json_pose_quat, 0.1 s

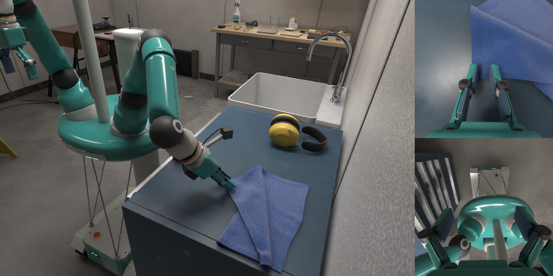R 365 66 228, 0 0 -100, 0 -100 0, 96. L 275 683 22, -47 45 -76, 69 72 0, 20. Camera 776 876 491, -76 -38 -53, -46 89 2
{"right": {"position": [0.365, 0.066, 0.228], "rotation": [0.000, -1.000, 0.000, 0.000], "gripper": 0.096}, "left": {"position": [0.275, 0.683, 0.022], "rotation": [0.319, -0.349, -0.872, -0.129], "gripper": 0.020}}

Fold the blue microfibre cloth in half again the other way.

{"right": {"position": [0.366, 0.066, 0.228]}, "left": {"position": [0.278, 0.686, 0.020], "rotation": [0.315, -0.349, -0.873, -0.128], "gripper": 0.010}}
